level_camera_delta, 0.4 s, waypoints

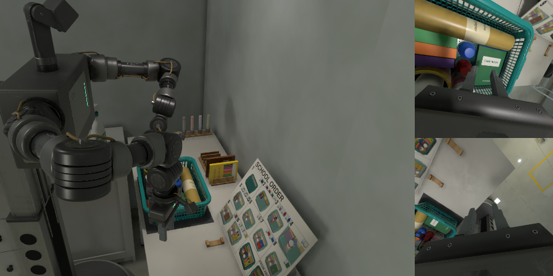R -87 717 684, 0 100 0, -33 0 -94, 36. L -120 832 1119, 24 92 -31, 25 -37 -90, 30. Base. Camera 1820, 2 51 86, 100 -4 0

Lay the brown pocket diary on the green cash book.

R500500500 L615493587522500506500 B500500500
